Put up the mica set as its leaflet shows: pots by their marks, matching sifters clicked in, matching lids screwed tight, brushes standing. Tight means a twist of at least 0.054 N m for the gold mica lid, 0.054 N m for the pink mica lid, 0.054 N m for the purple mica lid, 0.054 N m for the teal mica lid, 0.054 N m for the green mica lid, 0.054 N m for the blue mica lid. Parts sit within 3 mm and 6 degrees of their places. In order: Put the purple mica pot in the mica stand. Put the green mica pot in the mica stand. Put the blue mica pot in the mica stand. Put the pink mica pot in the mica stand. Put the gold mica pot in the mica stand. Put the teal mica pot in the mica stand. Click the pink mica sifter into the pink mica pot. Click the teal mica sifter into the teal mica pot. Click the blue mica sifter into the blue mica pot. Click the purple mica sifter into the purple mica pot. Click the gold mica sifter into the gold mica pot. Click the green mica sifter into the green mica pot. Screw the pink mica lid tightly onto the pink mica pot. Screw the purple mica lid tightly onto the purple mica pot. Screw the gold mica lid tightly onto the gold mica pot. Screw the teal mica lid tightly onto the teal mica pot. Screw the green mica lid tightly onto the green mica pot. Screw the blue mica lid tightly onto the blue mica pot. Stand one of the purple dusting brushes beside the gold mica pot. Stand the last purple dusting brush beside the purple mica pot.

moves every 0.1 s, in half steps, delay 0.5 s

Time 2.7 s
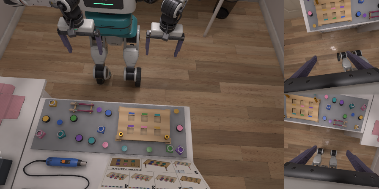C564 R447672390499600501400499504128e383625422 L536681396500600498400500504128e579611458

hold
B500500502
B502500508
B504500516
B505500525
L502500500 B506500533
R502500500 B508500541
B510501547
B511501554
R502500500 B512501560
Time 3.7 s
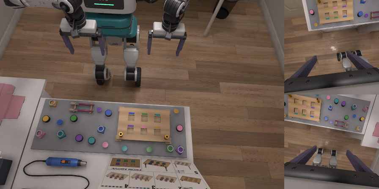C564 R451672388499600501400499501128e385625419 L539681397501600498400501501128e580611459

L501500502 B513500565
B514501570
B515501574
R502500500 B516501578
B516501580
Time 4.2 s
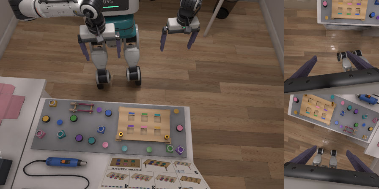C564 R471672383499600501401499484128e399625403 L556681407501600499401500483128e585611474

B516501581
B516501582
B516502583
B516502582
B516501579
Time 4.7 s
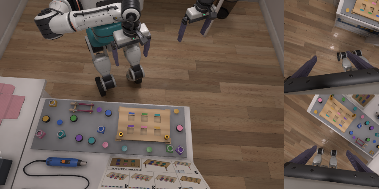C564 R507672381499600501411499454128e435625377 L581681431501600499411500454128e587612506

R500500500 B516501577
B515501574
B514501570
B513501565
B512500559
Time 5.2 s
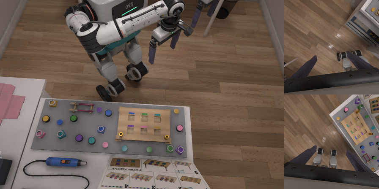C564 R541672392498600500429499429128e474625366 L597681461501600499430500429128e580612535

B511500553
R499500498 B509500546
L500500498 B508501539
B506500532
B505500524
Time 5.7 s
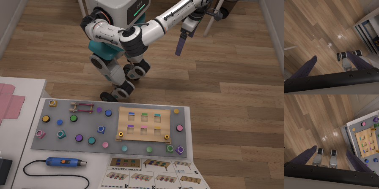C564 R567672408498600500450499413128e509625365 L602681489502600499450500413128e567612556

B503500516
R499500498 L500500498 B502500508
B501500499
B503500490
R500500500 B505500482
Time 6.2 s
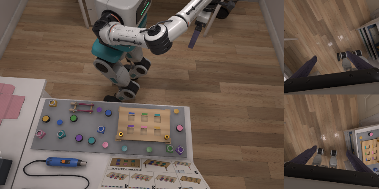C564 R578672418498600500463499407128e527625369 L602681504502600500463500407128e558611565

B508500474
R500500498 L500500498 B511500465
B514499457
B515499450
L500500498 B517499444
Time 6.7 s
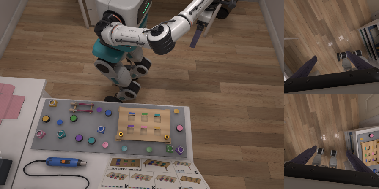C564 R579672416499600500461499408128e526625367 L604681502502600500462500408128e561611563

B519499438
L500500498 B521499433
B522499428
R498500500 B523498424
R498500500 B524498421
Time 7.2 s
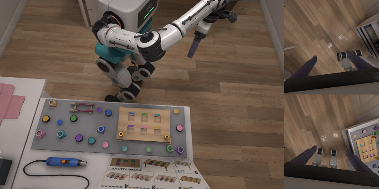C564 R576672400499600500448499415128e518625360 L613681480501600500448501414128e577611550

B525498419
B525498418
B525498418
B525498419
B524499421
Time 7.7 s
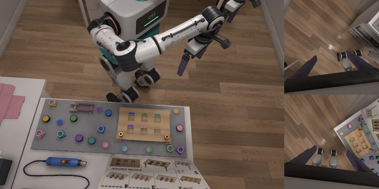C564 R564672371499600500427499431128e498625349 L622681439501600499427500431128e605611517

B523499423
B523498426
B522498431
B520499436
B517499442
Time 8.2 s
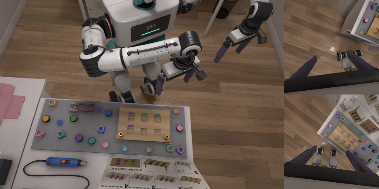C564 R542672344499600501410499457128e472625342 L617681390501600499410501457128e625611470

B515499449
B514500456
B512500463
R502500500 L502500500 B509500471
L501500502 B506500479
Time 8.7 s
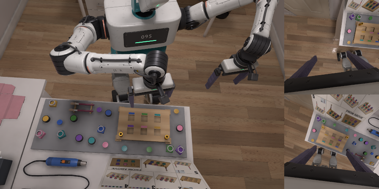C564 R515672326499600501401499484128e445625345 L600681349501600499401501484128e630611418

B503500488
R504500501
L502500500
hold
hold
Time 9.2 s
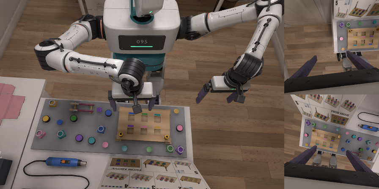C564 R501672321499600501400499497128e434625348 L589681332501600499400501497128e627611397

hold
hold
L504500501
L510498500498496500500
L520496501499492498500
L530496503499490498500e506498520
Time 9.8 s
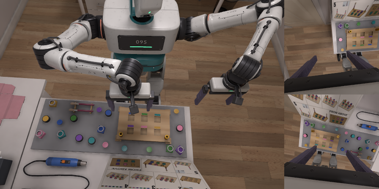C564 R500672321499600501400499498128e434625349 L589681332501600498400500498128e627611396

L540496505497488497500e508500527
L548494507495484497500e511502531
L555494511495480497500e514504536
L560496514497478497500e516508539
L566500518496478499500e515512543
L569502520496476499500e516514545
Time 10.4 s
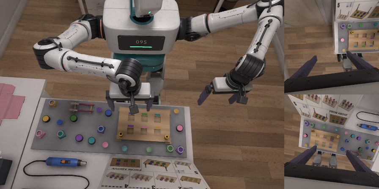C564 R500672320499600501400499498128e434625348 L593680332502600497400501493128e628612399

L568504524496474499500e518520547
L567510528496474499500e518524547
L566516532498474501500e520530548
L562522533497474503500e520534544
L556530532499474504500e519538541
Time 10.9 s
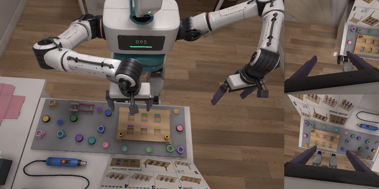C564 R500673320499600501400499498128e434625348 L610679336504600493404502472128e634615412

L548536532499476504500e518544535
L540542530501478506500e517548531
L531546526503480507500e517550523
L524550520503482507500e517552516
L513552513503486507500e516554510
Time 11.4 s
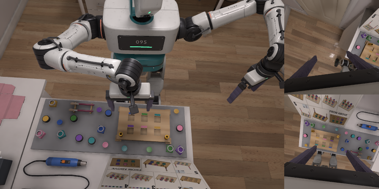C564 R501672321499600501400499498128e434625348 L628683344503599490414498450128e639624424

L504554509504488507500e516556502
L497552505504490507500e514552495
L492550500505494505500e512550493
L489546495503498503500e510546484
L484542490504498501500e509542480
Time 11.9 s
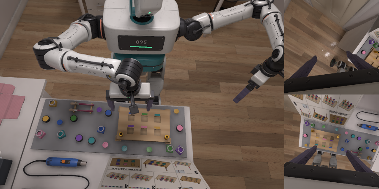C564 R500672321499600501400499498128e434625349 L636694350499600491424493435128e643636430

L482538488504500501500e506534473
L481532485504500499500e506530473
L483528486504502499500e506526473
L483522484503504497500e504518474
L485518484501502496500e504514474
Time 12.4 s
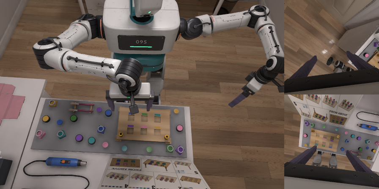C564 R500672321499600501400499498128e434625348 L635708351493600494430491429128e647649429

L487514485501502494500e504510476
L489510485501504494500e502508476
L491508488501504494500
L492508490501502496500
L494506490501502496500
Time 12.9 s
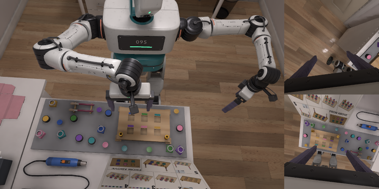C564 R501672321499600501400499498128e434625349 L630717347494600497429494430128e648657422

L496502493501502496500
L497500493
L499500496499500498500
hold
hold
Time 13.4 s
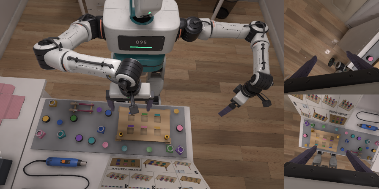C564 R500672320499600501400499498128e434625349 L628720343499600499427498431128e648659416

hold
R491500502 L493500494500500500460
R478500505 L483500486500500500460
R449498508e452486521 L461502466500500500460
R418496516e422486535 L439502444
